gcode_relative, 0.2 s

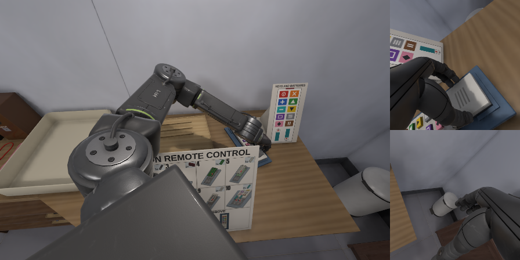R 505 -161 380, 0 0 -100, 100 0 0, 81, tips 13 -10 103, 18 89 104, 3 89 105, -11 90 102, -24 88 86. L 528 184 42, 0 0 -100, -96 27 0, 51, tips 12 -8 105, 20 -71 106, 6 -71 105, -8 -34 55, -18 -33 50. Base. Head 53 49. Camera 101 62 600, 39 52 -76, 80 -61 0

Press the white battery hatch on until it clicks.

T2 G91 G1 X0.0 Y0.1 Z-1.5 A0.0 B0.0 C0.0 S33.9
T2 M100 (thumb) 0.4 -4.1 0.0
T2 M100 (index) 0.2 2.1 0.0
T2 M100 (middle) 0.0 1.9 0.0
T2 M100 (ring) 0.0 0.1 -1.8
T2 M100 (little) -0.3 -0.1 -1.3
